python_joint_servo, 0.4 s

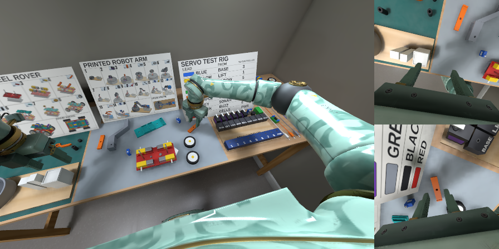R joints 79 29 -88 86 -135 99 83, 512 -147 49, 0 0 -100, -83 -56 0, 36. L joints 87 77 -86 121 -127 105 11, 384 364 146, 0 0 -100, 2 -100 0, 73. Torso joints 355. Base. Camera 133 -18 535, 60 -15 -78, -24 -97 0
right.servo_j([1.382, 0.513, -1.539, 1.494, -2.354, 1.731, 1.440])
right.gripper.move(0.036)
left.servo_j([1.525, 1.352, -1.506, 2.107, -2.220, 1.831, 0.198])
left.gripper.move(0.073)
torso.move(0.355)
base.move(0.000, 0.000, 0.000)

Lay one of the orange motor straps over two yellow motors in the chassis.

right.servo_j([1.357, 0.505, -1.541, 1.477, -2.363, 1.705, 1.445])
